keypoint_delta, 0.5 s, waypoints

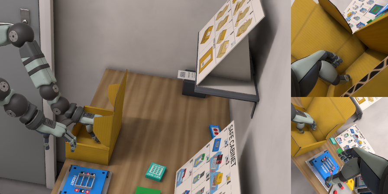R -185 882 1028, 17 99 1, 99 -17 3, 70, tips 12 -2 105, 18 80 106, 3 80 106, -11 81 102. L -56 995 1227, 51 85 -12, -85 52 10, 42, tips 12 -11 104, 18 -66 106, 3 -67 106, -11 -66 102. Base. Camera 1812, 6 54 84, 99 -10 0

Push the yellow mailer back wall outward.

R500500501496501500505500500t500500500i500500500m500500500r500500500 L506501500504497500496501501t500499501i500499500m501501499r500500500 B500500500
